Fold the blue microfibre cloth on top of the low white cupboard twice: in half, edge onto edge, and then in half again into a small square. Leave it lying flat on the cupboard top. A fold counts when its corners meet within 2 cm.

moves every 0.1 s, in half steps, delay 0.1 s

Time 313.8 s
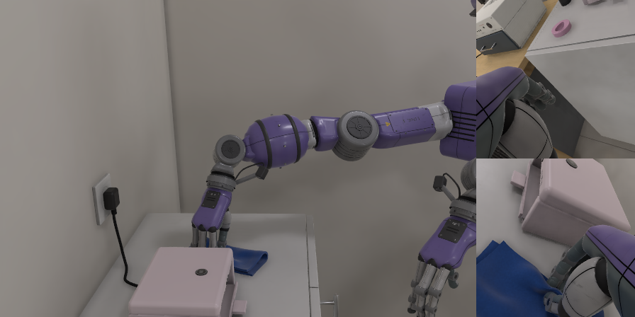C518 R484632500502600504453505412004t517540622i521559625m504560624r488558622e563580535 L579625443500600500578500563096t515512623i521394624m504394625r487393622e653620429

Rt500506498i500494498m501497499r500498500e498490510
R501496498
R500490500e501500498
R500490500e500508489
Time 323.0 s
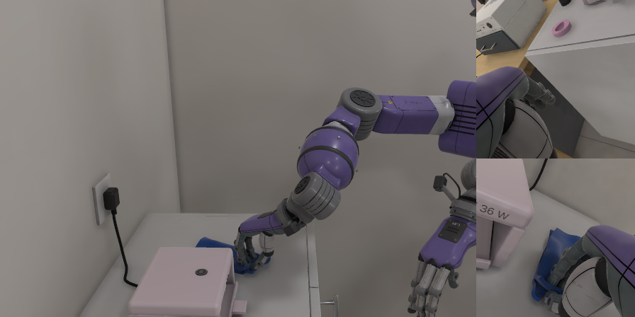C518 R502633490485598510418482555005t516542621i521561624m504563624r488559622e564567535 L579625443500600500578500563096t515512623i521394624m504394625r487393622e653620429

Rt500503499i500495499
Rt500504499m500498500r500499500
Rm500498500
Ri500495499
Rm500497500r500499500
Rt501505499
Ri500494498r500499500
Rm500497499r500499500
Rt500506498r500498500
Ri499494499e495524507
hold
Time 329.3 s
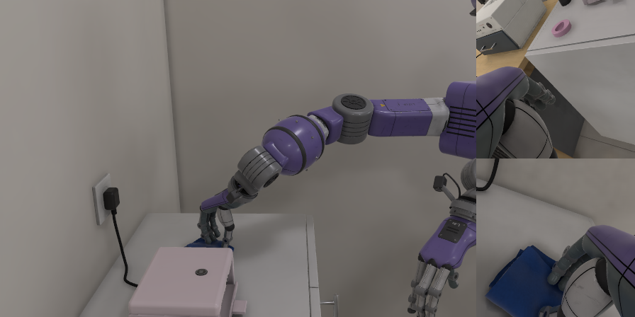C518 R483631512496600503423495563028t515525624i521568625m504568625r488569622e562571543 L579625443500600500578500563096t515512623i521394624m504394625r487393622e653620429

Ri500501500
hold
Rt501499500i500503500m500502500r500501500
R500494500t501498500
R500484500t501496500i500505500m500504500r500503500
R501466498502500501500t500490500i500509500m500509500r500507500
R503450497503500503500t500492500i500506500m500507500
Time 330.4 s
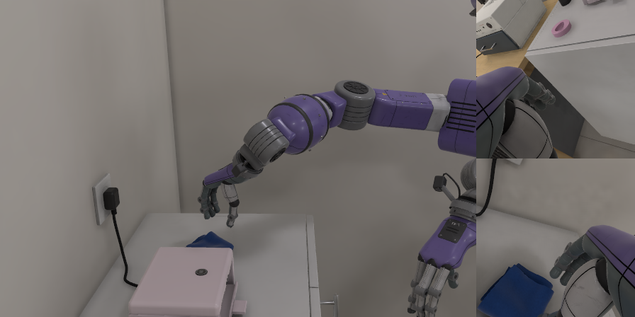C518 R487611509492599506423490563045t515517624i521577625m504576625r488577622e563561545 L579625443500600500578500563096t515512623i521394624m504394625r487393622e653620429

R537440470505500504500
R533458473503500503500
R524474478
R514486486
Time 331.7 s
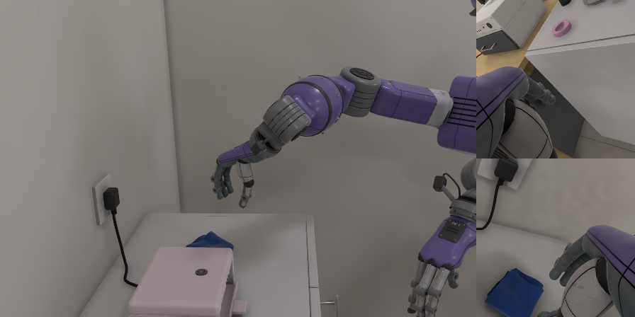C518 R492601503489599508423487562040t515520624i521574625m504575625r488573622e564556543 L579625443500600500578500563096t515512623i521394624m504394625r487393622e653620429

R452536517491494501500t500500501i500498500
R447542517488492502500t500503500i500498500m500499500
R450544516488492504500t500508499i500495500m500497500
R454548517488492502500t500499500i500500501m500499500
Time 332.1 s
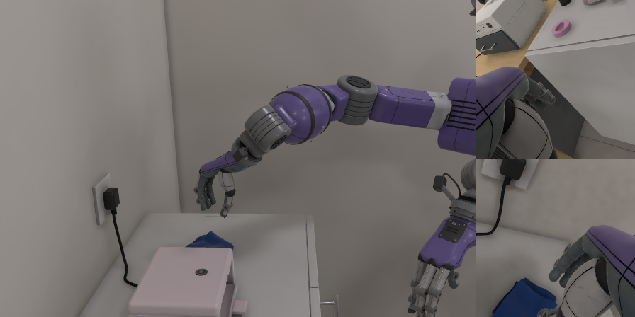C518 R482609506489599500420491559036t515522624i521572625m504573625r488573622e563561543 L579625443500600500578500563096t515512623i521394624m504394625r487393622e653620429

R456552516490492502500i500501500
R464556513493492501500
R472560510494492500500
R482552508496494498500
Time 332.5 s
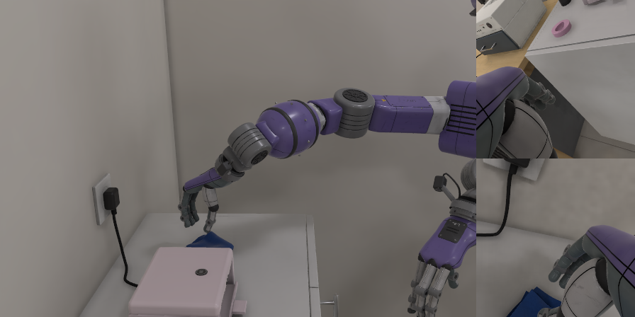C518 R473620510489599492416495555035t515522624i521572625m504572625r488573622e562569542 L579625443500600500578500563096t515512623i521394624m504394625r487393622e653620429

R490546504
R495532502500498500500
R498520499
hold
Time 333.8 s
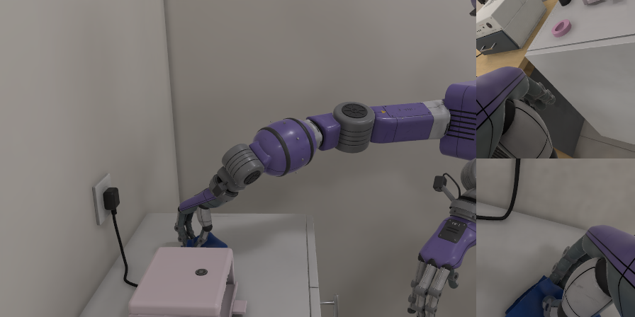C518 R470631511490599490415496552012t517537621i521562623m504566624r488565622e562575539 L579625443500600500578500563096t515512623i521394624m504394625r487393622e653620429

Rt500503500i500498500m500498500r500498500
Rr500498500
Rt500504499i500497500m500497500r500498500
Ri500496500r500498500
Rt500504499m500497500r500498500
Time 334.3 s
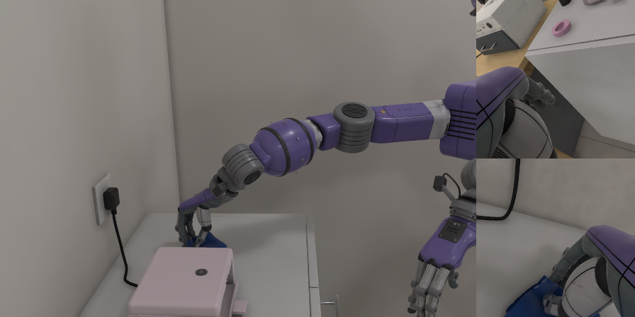C518 R470631511490599490415496552008t517539621i521561624m504563624r488562622e562575539 L579625443500600500578500563096t515512623i521394624m504394625r487393622e653620429

Rt500505499i500496499r500498500
Rm500497500r500498500
Rt500506499i500495499r500498500
Rr500498500
Rt500506498m500497499r500498500
Rt500507498i499494498r500497500
Rm500497499
Ri499493498
Rm501497499
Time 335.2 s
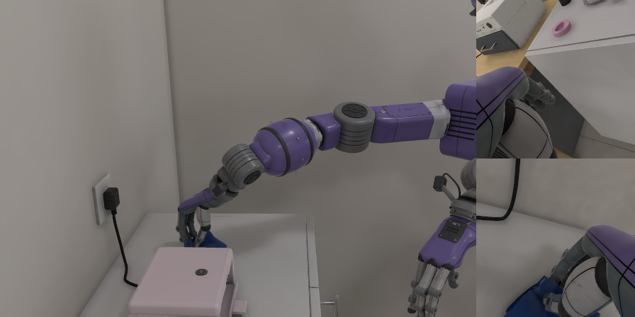C518 R470631511490599490415496552005t517540622i521560625m504560624r488557622e562575539 L579625443500600500578500563096t515512623i521394624m504394625r487393622e653620429

R500498500
R500492500501502503500t500508497
R497488503501502507500m500497499r500499500
R493488506503502508500
R492492510504500506500
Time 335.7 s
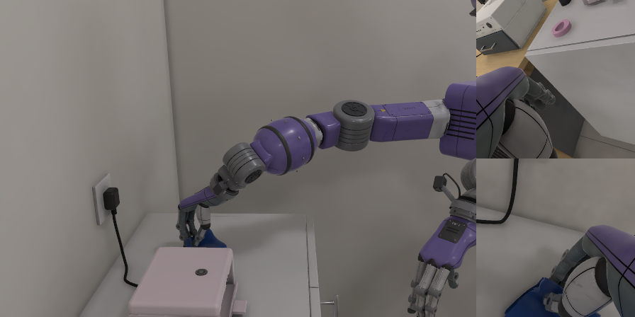C518 R470629511487599491415494553004t516540622i520560625m504559624r488556622e562574540 L579625443500600500578500563096t515512623i521394624m504394625r487393622e653620429

R492498510504500506500i500493498
R494500508502502505500
R497502503
R497500501502500501500
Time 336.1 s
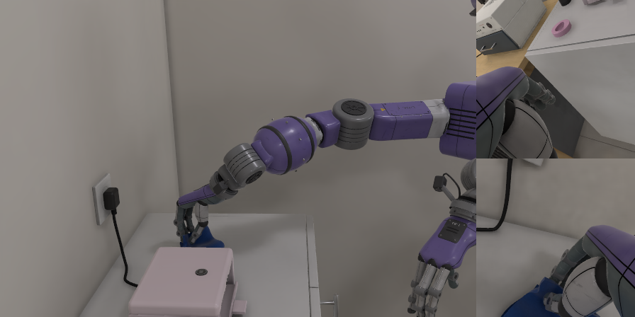C518 R468628513483598494416489553004t516541622i521560625m504559624r488556622e562574541 L579625443500600500578500563096t515512623i521394624m504394625r487393622e653620429

R500500500
hold
hold
hold
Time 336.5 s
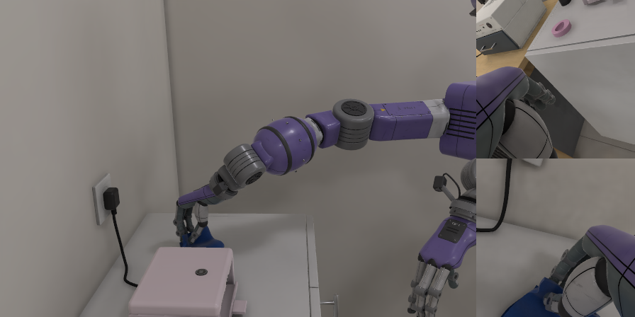C518 R468628513483598494416488553004t516541622i521560625m504559624r488556622e562574541 L579625443500600500578500563096t515512623i521394624m504394625r487393622e653620429

R499502502501500503500
R497502503
R497502503503500503500t500504499i500495499m500499500r500501500
R497502501503500503500t499496501i500500499m500502501r500505500
R498500504t499490502i500504500m500505501r500509500
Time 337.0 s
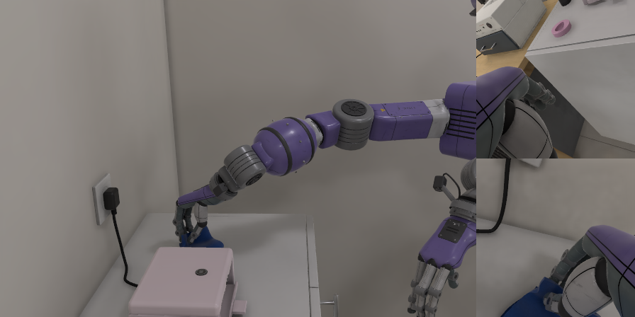C518 R467629513481598496416486553004t516540622i521560625m504559625r488556622e562574541 L579625443500600500578500563096t515512623i521394624m504394625r487393622e653620429

R496498505i500503500m500503500r500506500
R496496505501500503500t499488501i500507501m500506500r500507500
R496496505502500505500t499496500i500502500m500502500r500502500
R496490505t500494500i500505500m500506500r500506500
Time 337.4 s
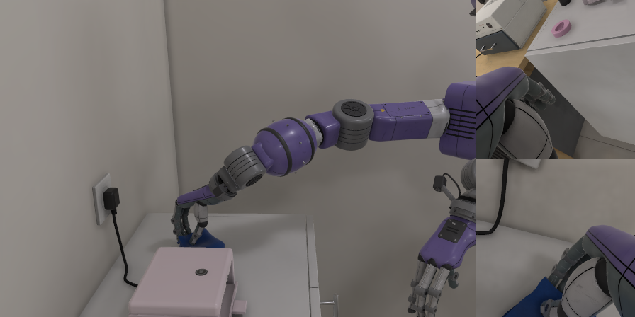C518 R466628514479598497417483553022t515528624i521565625m504565625r488565622e562574542 L579625443500600500578500563096t515512623i521394624m504394625r487393622e653620429

R498482504501502503500t500498500i500502500m500502500r500502500
R506474500503506497500i500502500m500502500r500502500
R514470502504510491500
R526472500502512486500
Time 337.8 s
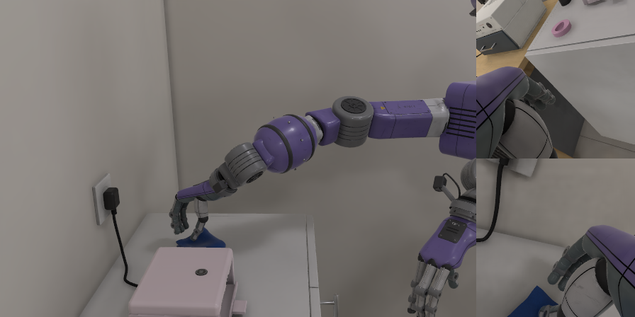C518 R467624515479598499418483555028t515526624i521568625m504568625r488568622e562572541 L579625443500600500578500563096t515512623i521394624m504394625r487393622e653620429

R535480504502512486500
R542486504502512486500
R541492506502512486500
R531498504502510486500
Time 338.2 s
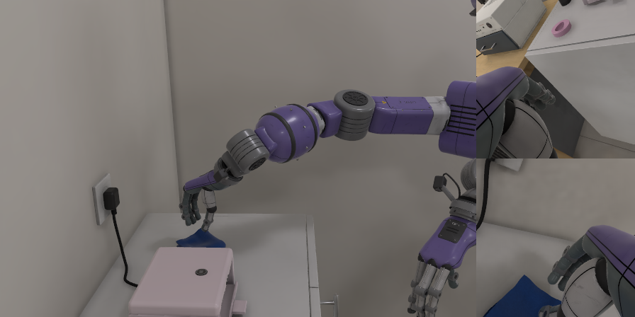C518 R474620516488599501422489561028t515525624i521568625m504568625r488568622e562568542 L579625443500600500578500563096t515512623i521394624m504394625r487393622e653620429

R522502500503508488500
R512502498
R504502500502502496500
R501500503
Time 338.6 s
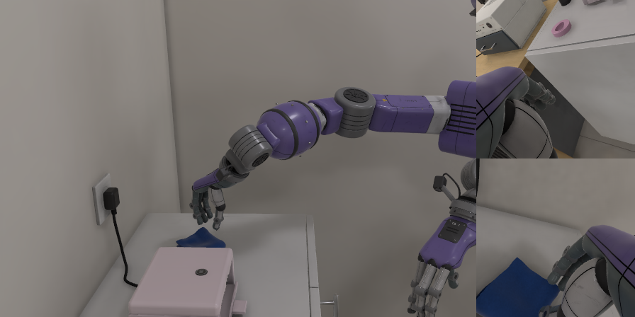C518 R479620516495600503425494565028t515525624i521568625m504568625r488568622e562567541 L579625443500600500578500563096t515512623i521394624m504394625r487393622e653620429

hold
R500502500
R498510499
R497520501
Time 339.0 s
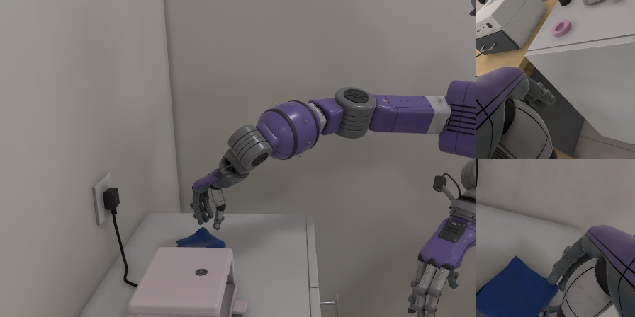C518 R479620517496600504425495566028t515525624i521568625m504568625r488568622e562567541 L579625443500600500578500563096t515512623i521394624m504394625r487393622e653620429

R499530502
R499538502499500502500
R498534499
R500526500
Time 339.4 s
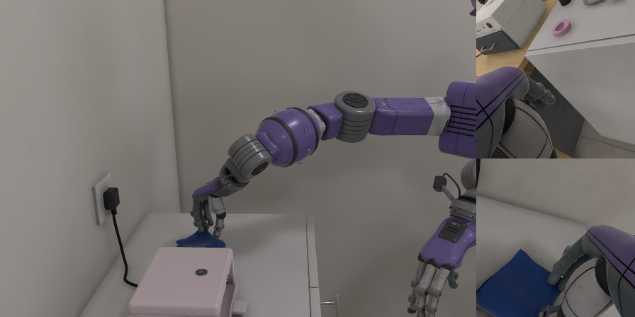C518 R479627517496600503425495566028t515525624i521568625m504568625r488568622e562571541 L579625443500600500578500563096t515512623i521394624m504394625r487393622e653620429

R500518500
R500512500
hold
hold
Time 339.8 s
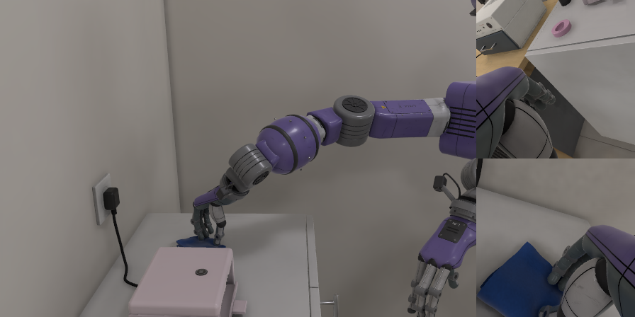C518 R479630517495600503425494566028t515526624i521568625m504568625r488568622e562572541 L579625443500600500578500563096t515512623i521394624m504394625r487393622e653620429

hold
R500496500501500498500t500498500i500502500m500502500r500502500
R500486500t500496500i500504500m500504500r500503500
R502470501501498498500t500490500i500510500m500510500r500508500e501490509
R502452505500496500500t500490500i500508500m500507500
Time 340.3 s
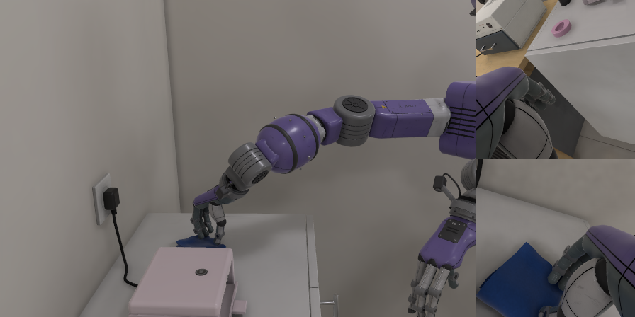C518 R479629517496600504425495566031t515524624i521570625m504570625r488570622e562572541 L579625443500600500578500563096t515512623i521394624m504394625r487393622e653620429

R502434516500494500500t500495500i500504500
R504422526500492500500
R506418542500492500500t500501500i500499500
R509420556498492499500
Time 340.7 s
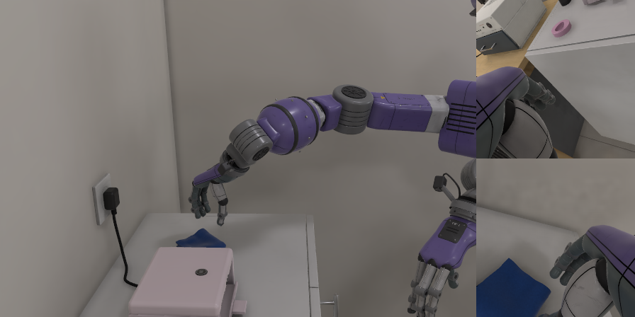C518 R479614521496600503421495562046t515516624i521577625m504577625r488577622e563563551 L579625443500600500578500563096t515512623i521394624m504394625r487393622e653620429

R512430566499492497500
R513442566501492498500
R510458558500492500500
R508470549500494500500
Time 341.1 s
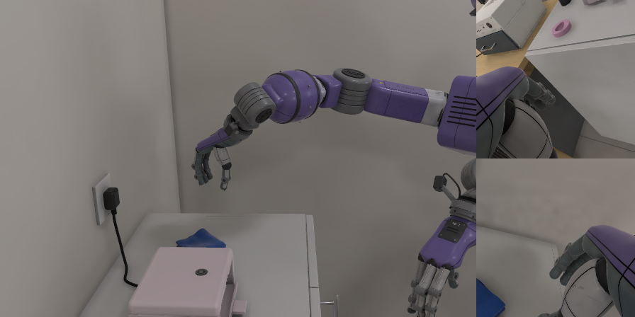C518 R482601533496600503418495557045t515517624i521576625m504577625r488577622e565558562 L579625443500600500578500563096t515512623i521394624m504394625r487393622e653620429

R507482535
R504490521500498500500
R501494509
hold
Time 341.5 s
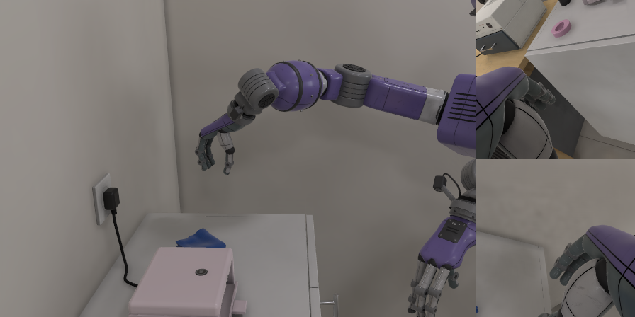C518 R483596541496600503416495555045t515517624i521576625m504577625r488577622e567557571 L579625443500600500578500563096t515512623i521394624m504394625r487393622e653620429

R500500500
hold
hold
hold
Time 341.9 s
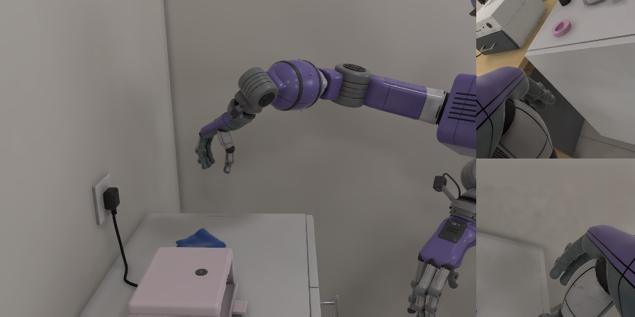C518 R483596541496600503416495554045t515517624i521576625m504577625r488577622e567557571 L579625443500600500578500563096t515512623i521394624m504394625r487393622e653620429

hold
hold
hold
hold
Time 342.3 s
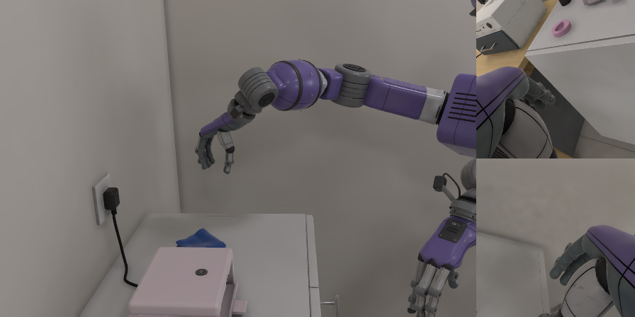C518 R483596541496600503416495555045t515517624i521576625m504577625r488577622e567557571 L579625443500600500578500563096t515512623i521394624m504394625r487393622e653620429

done
